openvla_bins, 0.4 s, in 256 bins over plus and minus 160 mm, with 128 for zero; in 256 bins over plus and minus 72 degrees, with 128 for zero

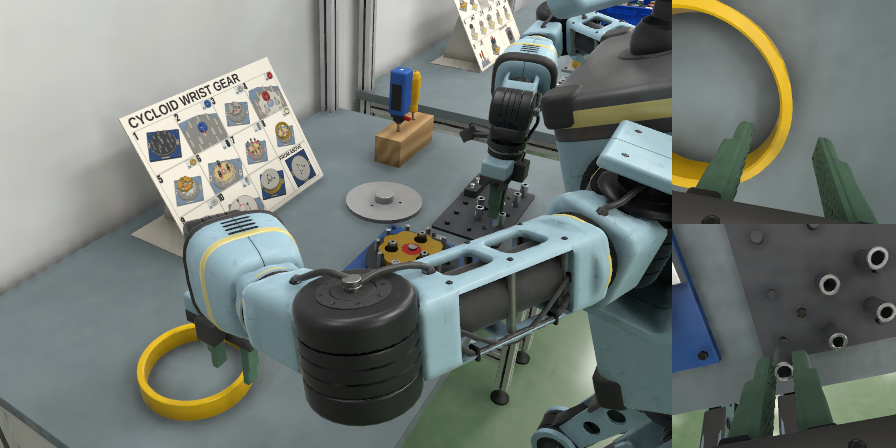R 312 -29 1177, 0 84 54, 54 -46 70, 15. L -141 197 841, 0 84 55, 84 30 -46, 47. Base. Camera 688, 0 -84 -54

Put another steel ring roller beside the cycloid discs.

100 121 92 128 128 128 0 128 128 128 128 128 128 109 128 128 128
